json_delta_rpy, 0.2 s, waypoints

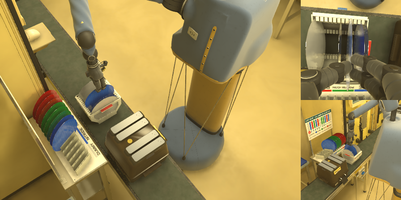R 569 -359 275, 2 8 -100, 18 98 8, 0, tips 0 -9 176, 15 9 177, -15 8 177. Base. Camera 1188 581 1811, -41 -36 -84, -68 73 2

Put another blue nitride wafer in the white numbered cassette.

{"arm": {"position": {"x": 0.3, "y": -0.3, "z": -11.3}, "rotation": {"roll": 0.0, "pitch": -0.1, "yaw": 0.0}, "thumb": {"thumb_x": 0.0, "thumb_y": 15.8, "thumb_z": -7.9}, "index": {"index_x": 0.0, "index_y": -12.9, "index_z": -5.9}, "middle": {"middle_x": 0.0, "middle_y": -11.9, "middle_z": -5.6}}}
